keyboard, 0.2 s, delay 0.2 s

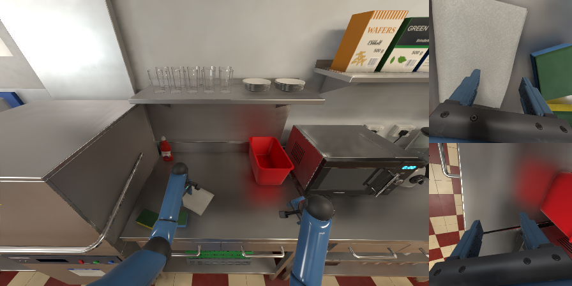R 362 626 343, 16 90 41, -33 -34 88, 66. L -165 722 483, 0 100 0, -47 0 -88, 70. Camera 773, 0 58 82, 100 0 0

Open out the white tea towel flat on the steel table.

L> d6 f22 w2 e1
